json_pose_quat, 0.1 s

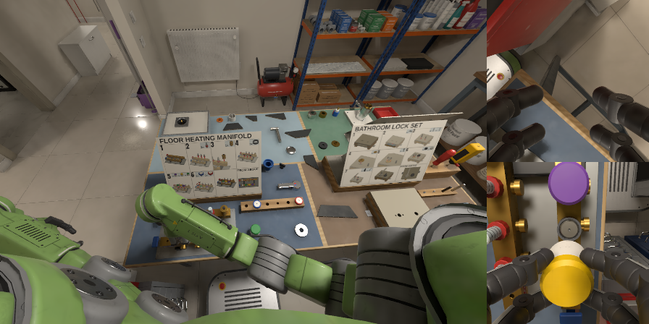R 298 183 179, 0 0 -100, -100 1 0, 20, tips 19 -18 145, 18 18 145, -18 17 145, -18 -19 145. L 297 559 196, 0 0 -100, 72 69 0, 40, tips 18 28 147, 18 -28 146, -18 -28 146, -18 28 147. Base. Head -6 54. Camera 104 -4 844, 58 -6 -81, -10 -99 0
{"right": {"position": [0.298, 0.183, 0.179], "rotation": [0.000, -0.704, 0.710, 0.000], "gripper": 0.020, "thumb": [0.019, -0.018, 0.145], "index": [0.018, 0.018, 0.145], "middle": [-0.018, 0.017, 0.145], "ring": [-0.018, -0.019, 0.145]}, "left": {"position": [0.297, 0.559, 0.196], "rotation": [0.000, -0.391, -0.920, -0.001], "gripper": 0.040, "thumb": [0.018, 0.028, 0.147], "index": [0.018, -0.028, 0.146], "middle": [-0.018, -0.028, 0.146], "ring": [-0.018, 0.028, 0.147]}, "base": [0.000, 0.000, 0.000], "head": [-0.100, 0.950]}

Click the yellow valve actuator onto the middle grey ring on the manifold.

{"right": {"position": [0.297, 0.179, 0.174], "gripper": 0.005, "thumb": [0.018, -0.002, 0.138], "index": [0.020, -0.008, 0.133], "middle": [-0.016, -0.008, 0.133], "ring": [-0.016, 0.008, 0.133]}, "left": {"rotation": [0.001, -0.391, -0.920, -0.001], "thumb": [0.018, 0.027, 0.147], "index": [0.018, -0.028, 0.147]}}
